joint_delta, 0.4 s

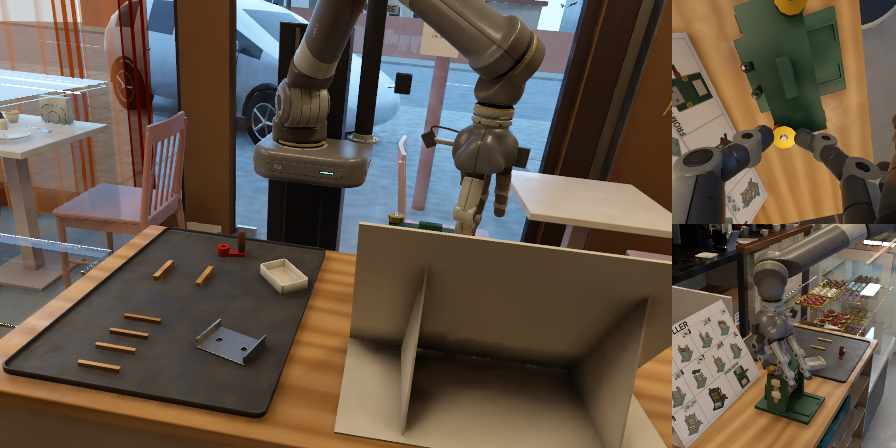R joints -32 32 11 83 -29 77 -138, 531 388 162, 0 0 -100, -94 34 0, 20, tips 0 -23 175, 30 115 164, 0 21 177, -30 115 164. Torso joints 754. Base. Camera 1291 245 464, -91 -10 -39, -14 99 9

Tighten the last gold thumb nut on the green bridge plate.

R436496405500559498935485t500514495i500487508m500477491r500487508 B500500500
